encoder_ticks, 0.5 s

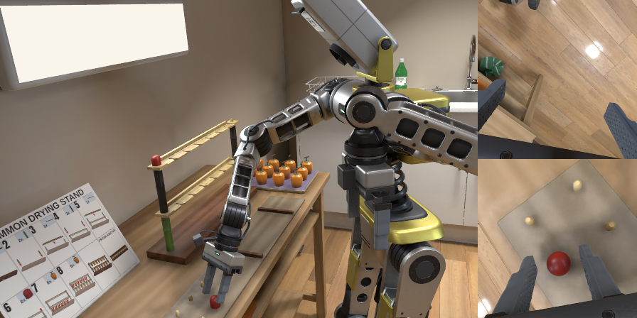R joints 71 -2 -110 64 -122 45 49, 506 103 825, 37 27 -89, 58 -82 0, 48. L joints 105 108 -77 134 -74 113 -151, 220 400 1131, 0 0 -100, 0 100 0, 110. Torso joints 485. Base. Camera 477 1035 1489, -7 -95 -31, -99 10 -9
2854,2026,802,2777,657,2560,2607,48,3247,3271,1168,3571,1211,3330,332,110,485,0,0,2048

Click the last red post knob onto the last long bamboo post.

2830,2013,796,2741,649,2540,2598,48,3247,3272,1168,3571,1211,3330,332,110,485,0,0,2048
